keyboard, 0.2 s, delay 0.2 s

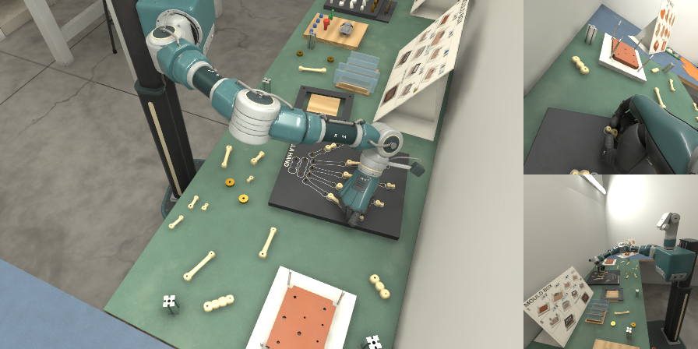R 249 860 498, 10 99 -7, -64 1 -77, 6, tips 18 32 106, 19 60 108, 6 44 67, -10 42 60, -21 41 54. Base. Camera 877, -1 80 60, 100 1 0

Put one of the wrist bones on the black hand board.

> r5 s1 x1 middle 0 0 1 little 1 -1 2
